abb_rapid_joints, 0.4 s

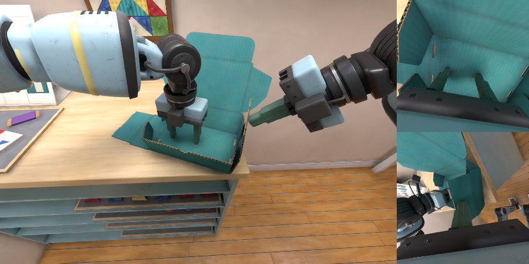R joints 102 52 -41 126 95 -79 93, 464 -133 974, 27 65 -71, -27 -66 -70, 0. L joints 144 13 -106 88 -71 80 -131, 525 19 865, 0 0 -100, -38 -93 0, 60. Torso joints 280. Base. Head -3 46. Camera 231 -4 1182, 70 -4 -72, -5 -100 0
T_ROB_R: MoveAbsJ [102.2,51.6,-40.8,126.5,95.0,-78.6,92.7], vmax, fine, tool0;
T_ROB_R: g_MoveTo 0.0;
T_ROB_L: MoveAbsJ [143.9,12.7,-105.7,87.9,-70.6,79.9,-131.2], vmax, fine, tool0;
T_ROB_L: g_MoveTo 60.2;
Set_torso [280.4];
Set_base [0.0,0.0,0.0];
Set_head [-2.9,45.8];

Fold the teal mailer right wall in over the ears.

T_ROB_R: MoveAbsJ [102.7,50.1,-41.6,125.6,93.9,-78.6,93.1], vmax, fine, tool0;
T_ROB_L: MoveAbsJ [143.0,12.7,-106.3,87.8,-71.1,79.1,-131.4], vmax, fine, tool0;
T_ROB_L: g_MoveTo 60.3;
Set_base [0.0,0.2,0.0];
